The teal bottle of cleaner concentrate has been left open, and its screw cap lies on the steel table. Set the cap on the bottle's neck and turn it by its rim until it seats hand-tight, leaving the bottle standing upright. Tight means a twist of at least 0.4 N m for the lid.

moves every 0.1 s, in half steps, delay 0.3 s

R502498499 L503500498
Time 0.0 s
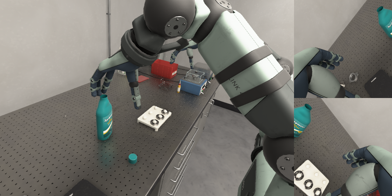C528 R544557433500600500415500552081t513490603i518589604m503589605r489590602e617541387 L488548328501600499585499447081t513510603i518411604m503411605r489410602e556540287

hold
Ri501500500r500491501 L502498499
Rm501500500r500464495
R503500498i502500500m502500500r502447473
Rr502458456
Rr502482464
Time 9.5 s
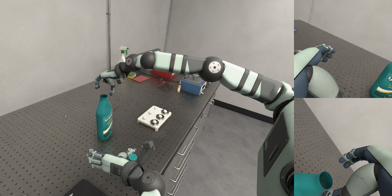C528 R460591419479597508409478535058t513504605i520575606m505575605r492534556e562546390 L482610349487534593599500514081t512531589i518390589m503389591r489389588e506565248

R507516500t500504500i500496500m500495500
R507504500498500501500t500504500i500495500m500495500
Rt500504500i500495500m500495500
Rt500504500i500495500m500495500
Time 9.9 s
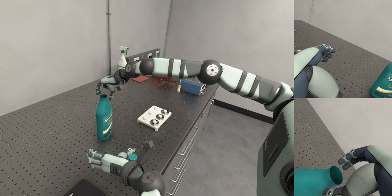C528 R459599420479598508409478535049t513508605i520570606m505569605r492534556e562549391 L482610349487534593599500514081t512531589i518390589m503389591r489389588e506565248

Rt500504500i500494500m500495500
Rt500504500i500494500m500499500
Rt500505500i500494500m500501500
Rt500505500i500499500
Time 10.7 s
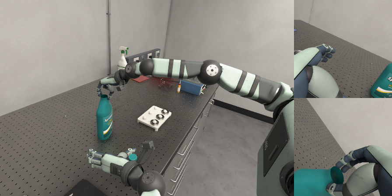C528 R459599420479597508409478535032t513518605i520561606m505563606r492534556e562549391 L482610349487534593599500514081t512531589i518390589m503389591r489389588e506565248

Rt501518495i498488497m500492498
Rt502521493i498487496m500492497r500500498
Rt502523493i498486496m500492497r500500498
Rm500491497r500500498
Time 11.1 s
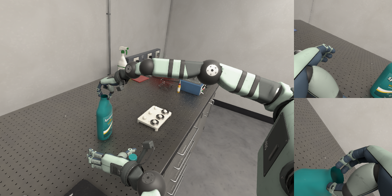C528 R459599420479598508409478535028t513519605i520559605m505559605r492534553e562549391 L482610349487534593599500514081t512531589i518390589m503389591r489389588e506565248

R507496500501500502500t501522493r500500498
R507492500r500500498
R512486499t502523493i498485496r500500498
R519480499t502522493i498486496r500501498
R527478500t502525491i498485495m500490496
R536476499t503529489i497484495m500489496r500501499
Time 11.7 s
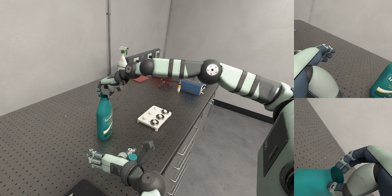C528 R459599420479597508409478535027t513519604i520559605m505559605r492534550e562549391 L482610349487534593599500514081t512531589i518390589m503389591r489389588e506565248

R548480495t503532487i497482494m500487495r500501499e533456535
R557480493501498502500t504531487e539456541
R565484495r500501499
R572490494
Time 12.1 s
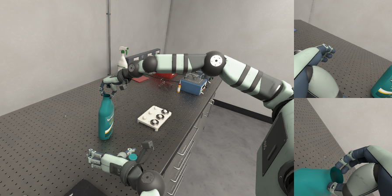C528 R463597419479597508409478535027t512519604i521558605m505559605r492535548e566541395 L481610350487534593599500514081t512531589i518390589m503389591r489389588e506565247

R581494493
R590494491
R595492491
R597492491500500500500
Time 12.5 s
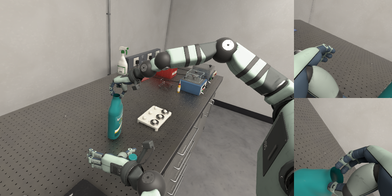C528 R476596418478597508409477535026t512520604i521558605m505559605r492536547e577530404 L482610350487534593599500514081t512531589i518390589m503389591r489389588e506565247

R593492492
R583494492
R573494491
R564494493
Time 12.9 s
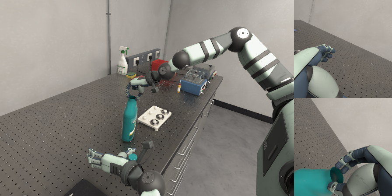C528 R494596417478597508409477535026t512520604i521558605m505559605r492536547e591521412 L482610349487534593599500514081t512531589i518390589m503389591r489389588e506565247

R555494494
R546496496t505531488e529502516
R536500496e521506515
R528504497e511504509
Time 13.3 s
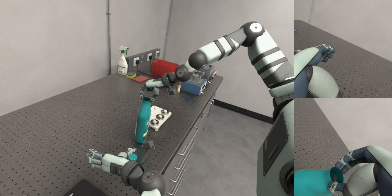C528 R510596416478597508409477535026t512520604i521558605m505559605r492536547e602517416 L482610350487534593599500514081t512531589i518390589m503389591r489389588e506565248

R519506496
R510504497 L503500498
R506504498
R503504498
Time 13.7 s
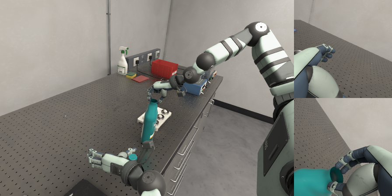C528 R517597415479597508409477535026t513520604i521558605m505559605r492536547e607517419 L482610350487534593599500514081t512531589i518390589m503389591r489389588e506565248

hold
hold
hold
R502494499
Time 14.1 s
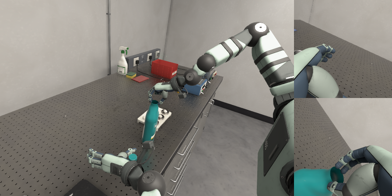C528 R518599415478597508409477535026t513520604i521558605m505559605r492536547e608517419 L482610349487534593599500514081t512531589i518390589m503389591r489389588e506565248

hold
hold
Rt506531488
hold
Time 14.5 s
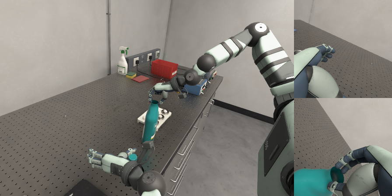C528 R518598415479597508409477535026t513520604i521558605m505559605r492536547e607517419 L482610350487534593599500514081t512531589i518390589m503389591r489389588e506565248

R504492499
hold
hold
hold
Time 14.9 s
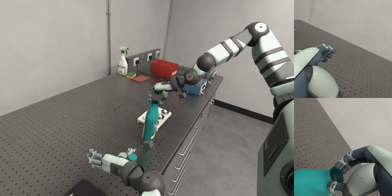C528 R518598415479597508409478535026t514520604i521558605m505559605r492536547e607517419 L482610349487534593599500514081t512531589i518390589m503389591r489389588e506565248

R503492498500500500500
hold
hold
hold
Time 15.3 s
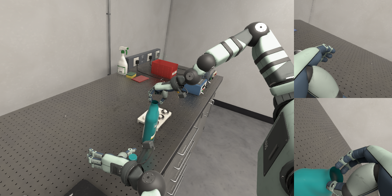C528 R518598415479597508409478535026t515520604i521558605m505558605r492536547e608517419 L482610350487534593599500514081t512531589i518390589m503389591r489389588e506565248

R503500498501500502500t502527490i497484495m500490496
R503510498t501512497i498493498m500496498
R504510499501500502500t500499500i500501500m500500501
R504508499m500499500
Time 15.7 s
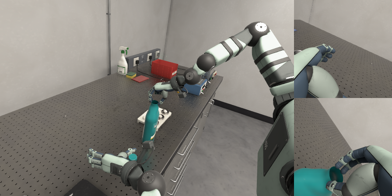C528 R518598415480598508409478535026t515520604i521558605m505558605r492536547e608517419 L482610350487534593599500514081t512531589i518390589m503389591r489389588e506565248

Rm500499500
Rt501499500i500501500m500500499
Rt501498500i500502500m500502499
R505496496t500493500i500505500m500505500r500499502
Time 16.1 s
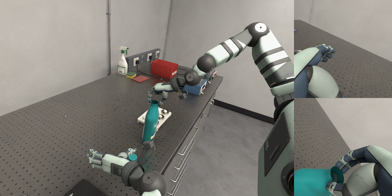C528 R518599415478597509409476535030t515518604i521560606m505560606r492536547e607517419 L482610349487534593599500514081t512531589i518390589m503389591r489389588e506565248

R505472496t499492500i499508500m500510500r500499504
R501448494500498500500t498491500i499509500m500513500r500498505
R487448472498490494500t498491500i499510500m500515499r500499505
R470466445498482487500t498491500i500510500m500511499r500499504
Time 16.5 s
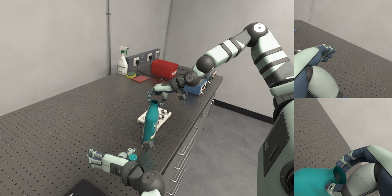C528 R518600415479597508409477535035t515515604i521562606m505564605r492536547e607517419 L482610350487534593599500514081t512531589i518390589m503389591r489389588e506565248

R455494424497476482500i500506500m500503500r500500503
R446520413496472478500m500498501
R444532410495470476500t500499500m500497501
R449538413496470481500m500498500
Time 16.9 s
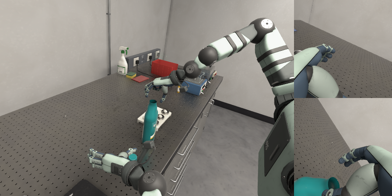C528 R515591409482598506406481528061t513504604i520575606m505580605r492534554e607513414 L482610349487534593599500514081t512531589i518390589m503389591r489389588e506565248

R465560434496480488500
R481586460498490494500e437554491
R488602477e442564502
R490608483
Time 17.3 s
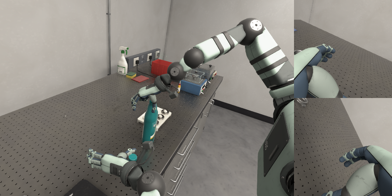C528 R504597390497600501400497508064t513501604i520577606m505578605r492534555e591515405 L482610349487534593599500514081t512531589i518390589m503389591r489389588e506565248

R491608484
R493604483
R497592485
R500580493
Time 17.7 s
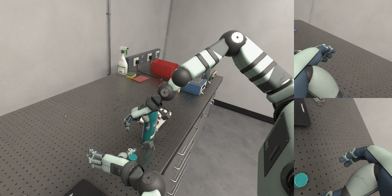C528 R500617383501600500400501503064t513501604i520577606m505578605r492534555e578527404 L482610349487534593599500514081t512531589i518390589m503389591r489389588e506565248

R502560499
R504542502
R503522500
hold
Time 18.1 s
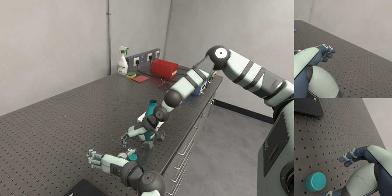C528 R498637380500600500400500503064t513501604i520577606m505578605r492534555e570540402 L482610349487534593599500514081t512531589i518390589m503389591r489389588e506565248

hold
hold
hold
R504498502
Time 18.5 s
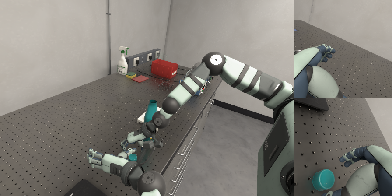C528 R498644380500600500400500504064t513501604i520577606m505578605r492534555e568544401 L482610349487534593599500514081t512531589i518390589m503389591r489389588e506565248

R507496502
hold
hold
hold
R502512499t500504500i500498500m500496500
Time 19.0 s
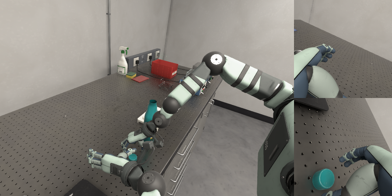C528 R499643380500600500400500504064t513501604i520577606m505578605r492534555e568544402 L482610349487534593599500514081t512531589i518390589m503389591r489389588e506565248

R502526499t500505500i500497500m500495500
R502534499t500505500i500497500m500495500
R502534499t500505500i500497500m500495500
R503530500t500505500i500497500m500495500
R504522499t500505500i500496500m500495500
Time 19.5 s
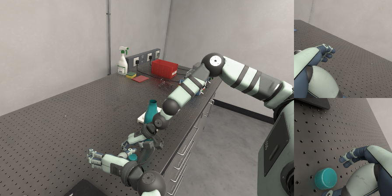C528 R499645380500600500400500504061t513503604i520576606m505576605r492534555e568546401 L482610349487534593599500514081t512531589i518390589m503389591r489389588e506565248

R503510500t500504500m500495500
Rt500504500i500496500m500495500
Rt500504500i500496500m500495500
Rt500504500i500496500m500495500
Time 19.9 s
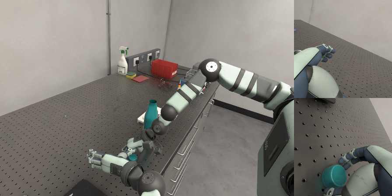C528 R499652380500600501400500504050t513509604i520572606m505569605r492534555e566551401 L482610349487534593599500514081t512531589i518390589m503389591r489389588e506565248

Rt500504500i500495500m500495500
Rt500499500i500494500m501500500
Ri500494500m500501500
Ri500494500
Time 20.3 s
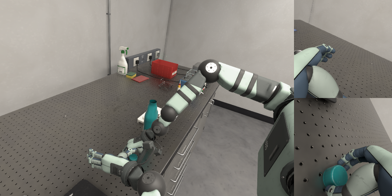C528 R499653380500600500400500504039t513514605i520567606m505563605r492534555e566552401 L482610349487534593599500514081t512531589i518390589m503389591r489389588e506565248

Ri500493500
Rt500507499i499496499m500497499
Rt501517497i499494498m500493498r500500498
Rt502523495i499492497m500490497
